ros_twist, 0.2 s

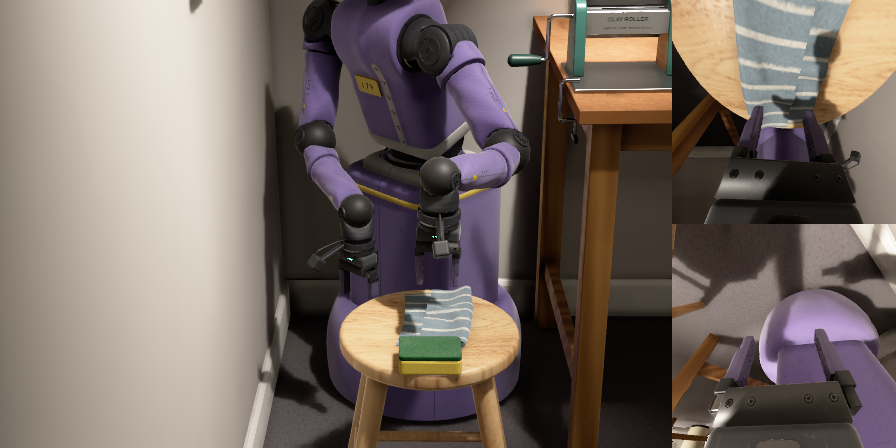R 270 86 337, -1 0 -100, 0 -100 0, 68. L 375 396 515, 1 -2 -100, 62 -79 2, 46. Camera 1545 1502 1302, -60 -70 -39, -75 66 -3

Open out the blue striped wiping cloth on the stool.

right_twist: {linear: {x: 0.004, y: 0.003, z: -0.023}, angular: {x: 0.00, y: 0.00, z: 0.00}}
right_gripper: {position: 0.068}
left_twist: {linear: {x: -0.001, y: 0.000, z: -0.024}, angular: {x: 0.00, y: -0.02, z: 0.00}}
left_gripper: {position: 0.046}
